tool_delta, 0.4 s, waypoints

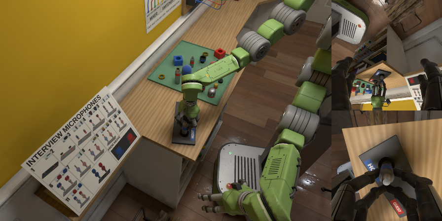R 103 876 670, 0 100 0, -84 0 54, 19, tips 19 -17 146, 18 18 146, -18 4 146, -18 -6 146. L 192 765 295, -18 87 47, -94 0 -35, 126, tips 18 74 147, 18 -74 147, -18 -74 147, -18 74 147. Base. Camera 946, 0 76 65, 100 0 0

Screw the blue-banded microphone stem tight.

R501496500500501529485t500521490i500472485m500474483r500526484 L500499500500500502500 B500500500
